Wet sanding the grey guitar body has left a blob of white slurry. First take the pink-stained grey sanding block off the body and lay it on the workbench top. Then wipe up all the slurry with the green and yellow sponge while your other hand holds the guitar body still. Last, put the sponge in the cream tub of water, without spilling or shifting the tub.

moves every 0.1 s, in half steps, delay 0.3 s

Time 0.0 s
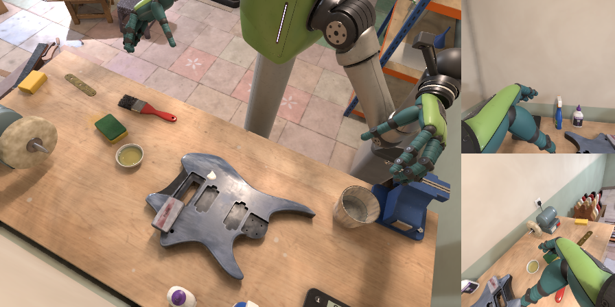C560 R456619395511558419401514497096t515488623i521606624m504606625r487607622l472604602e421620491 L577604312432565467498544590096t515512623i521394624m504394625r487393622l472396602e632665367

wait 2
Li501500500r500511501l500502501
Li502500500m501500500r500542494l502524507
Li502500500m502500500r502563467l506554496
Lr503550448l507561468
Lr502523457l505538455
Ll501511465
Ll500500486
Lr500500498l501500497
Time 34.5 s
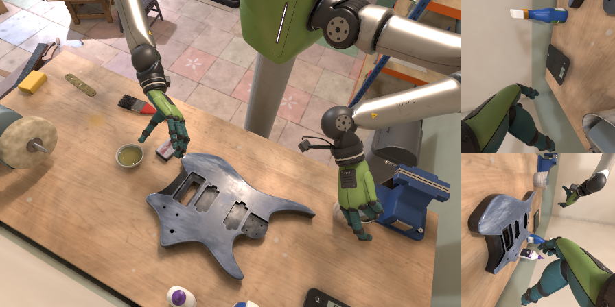C560 R464656342470558424593499463096t515491624i521603625m504604625r488604622l472601604e431588457 L588645295573562470539500592096t515509623i524397625m507397625r490460566l478461560e642587349

hold
hold
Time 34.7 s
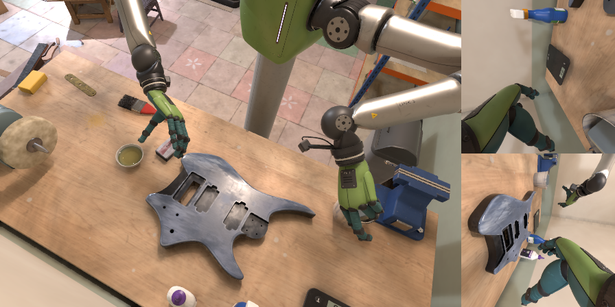C560 R464656342470558424593499463096t515491624i521603625m504604625r488604622l472601604e431588457 L588645295573562470539500592096t515509623i524397625m507397625r490460566l478461560e642587349

done
